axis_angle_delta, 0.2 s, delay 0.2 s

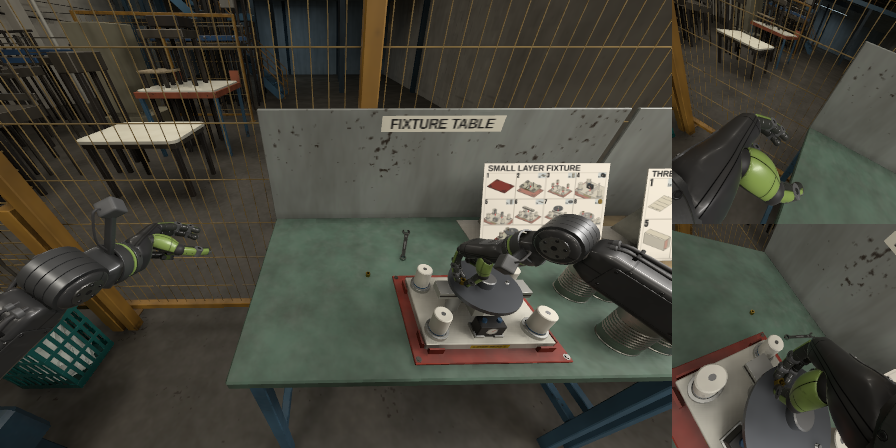R 488 -302 140, 0 -1 -100, 89 46 -1, 4, tips 15 38 124, 24 57 125, 6 58 125, -10 40 62, -21 39 56. L 517 303 233, 54 -61 -57, -74 -67 1, 63, tips 15 -8 124, 24 -86 126, 6 -86 125, -10 -40 66, -21 -39 59. Base. Camera 109 0 583, 80 0 -60, 0 -100 0

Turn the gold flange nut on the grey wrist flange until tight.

right position: 0.2 0.2 0.1; rotation: 0.00 -0.01 -1.00 46.3; gripper: 0.0; thumb: 0.2 1.2 -0.4; index: -0.1 -0.6 -0.2; middle: -0.1 -0.6 -0.2; ring: 0.0 0.0 -0.4; little: 0.0 0.0 -0.3
left position: 0.0 0.0 0.0; rotation: -0.92 0.39 0.03 0.1; gripper: 6.4; thumb: 0.0 0.0 0.0; index: 0.0 0.0 0.0; middle: 0.0 0.1 0.0; ring: 0.0 0.0 0.0; little: 0.0 0.0 0.0
base: 0.0 0.0 0.0
